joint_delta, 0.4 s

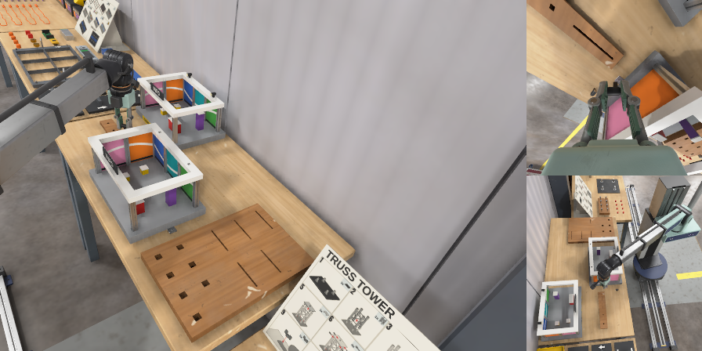R joints 64 96 196 195 0 -96 -5, 425 -759 109, 0 0 -100, -86 -52 0, 20. Torso joints 604. Base. Camera -575 -186 805, 44 -66 -61, -75 -64 15

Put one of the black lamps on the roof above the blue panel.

R540537515515498460257492 B500500500
